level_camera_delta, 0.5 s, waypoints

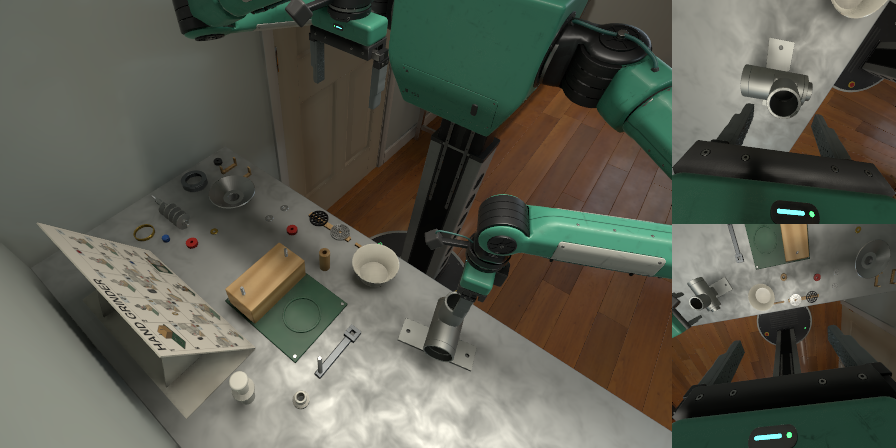R 23 353 591, 0 100 0, -77 0 63, 110. L 260 653 365, 0 100 0, 41 0 91, 76. Base. Camera 864, 1 77 63, 100 -2 0

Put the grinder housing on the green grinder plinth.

R500500500 L497563502 B500500500
